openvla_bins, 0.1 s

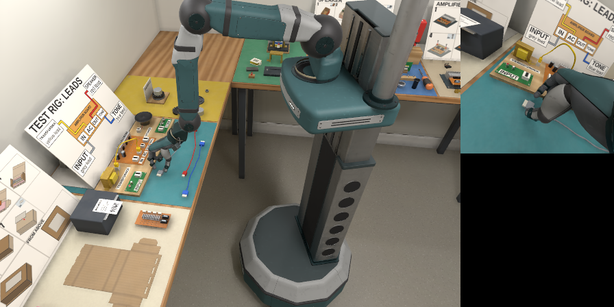R -263 52 1225, -7 87 48, -94 -22 26, 17, tips 15 25 124, 15 69 125, 7 44 74. Base. Camera 1711, -2 -72 -69

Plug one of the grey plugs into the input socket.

128 130 130 128 128 128 45 128 128 128 128 128 128 128 128 128 128 128 128
